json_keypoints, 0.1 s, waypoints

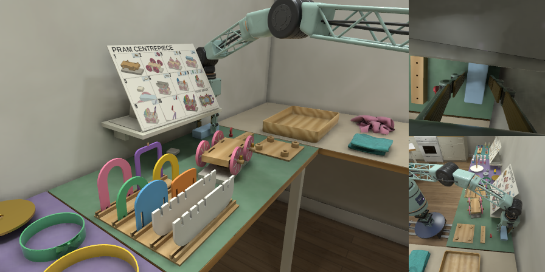R 1082 -311 41, 0 0 -100, 100 -1 0, 78. Base. Camera 302 731 462, 57 -75 -34, -80 -61 0
{"arm": {"points": [1081.2, -311.0, 161.2, 1032.9, -310.2, 41.0, 1130.5, -311.3, 41.4]}, "base": [0.0, 0.0, 0.000]}

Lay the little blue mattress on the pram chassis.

{"arm": {"points": [1081.4, -311.1, 161.0, 1047.5, -310.1, 40.9, 1115.9, -311.5, 41.1]}, "base": [-0.4, 0.0, 0.000]}
